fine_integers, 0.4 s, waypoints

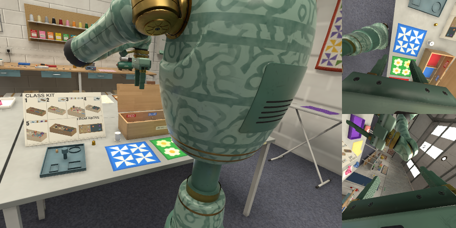R 431 -47 1405, 17 98 10, -72 5 69, 110. L 395 99 1213, 0 0 -100, 100 -10 0, 60. Base. Camera -394 455 1368, 78 -54 -31, -54 -84 10
43106,-4705,140508,-5457,16516,16975,11000,39485,9876,121302,-23256,-21087,6,6000,0,0,0

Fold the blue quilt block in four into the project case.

52166,-5092,137117,6803,18893,19223,11000,39499,9906,121295,-23241,-21118,28,6000,0,0,0
